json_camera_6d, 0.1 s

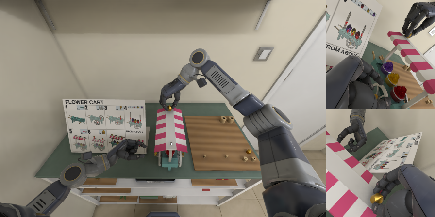R 32 -7 546, 0 75 66, -99 11 -12, 12, tips 14 33 125, 24 61 125, 6 59 125, -10 43 56, -22 42 51. L -89 183 490, 97 21 16, -2 66 -75, 14, tips 15 -26 124, 15 -68 126, 7 -44 74, -10 -40 66, -22 -40 59. Base. Head 0 41. Camera 611, 0 -75 -66
{"right": {"position": [0.032, -0.007, 0.546], "rotation": [0.161, 0.656, -0.738, -0.987, 0.109, -0.119], "gripper": 0.012, "thumb": [0.014, 0.033, 0.125], "index": [0.024, 0.061, 0.125], "middle": [0.006, 0.059, 0.125], "ring": [-0.010, 0.043, 0.056], "little": [-0.022, 0.042, 0.051]}, "left": {"position": [-0.089, 0.183, 0.490], "rotation": [0.261, -0.721, -0.642, -0.020, 0.660, -0.751], "gripper": 0.014, "thumb": [0.015, -0.026, 0.124], "index": [0.015, -0.068, 0.126], "middle": [0.007, -0.044, 0.074], "ring": [-0.010, -0.040, 0.066], "little": [-0.022, -0.040, 0.059]}, "base": [0.000, 0.000, 0.000], "head": [0.000, 0.721]}

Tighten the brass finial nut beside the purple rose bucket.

{"right": {"position": [0.032, -0.007, 0.547], "rotation": [-0.056, 0.662, -0.747, -0.998, -0.035, 0.044], "gripper": 0.000, "thumb": [0.017, 0.045, 0.122], "index": [0.023, 0.054, 0.123], "middle": [0.006, 0.054, 0.123], "ring": [-0.010, 0.043, 0.055], "little": [-0.021, 0.041, 0.051]}, "left": {"position": [-0.089, 0.183, 0.490], "rotation": [0.261, -0.722, -0.641, -0.019, 0.660, -0.751], "gripper": 0.015, "thumb": [0.015, -0.026, 0.124], "index": [0.015, -0.068, 0.126], "middle": [0.006, -0.044, 0.074], "ring": [-0.010, -0.040, 0.066], "little": [-0.022, -0.040, 0.059]}, "base": [0.000, 0.000, 0.000], "head": [0.000, 0.722]}
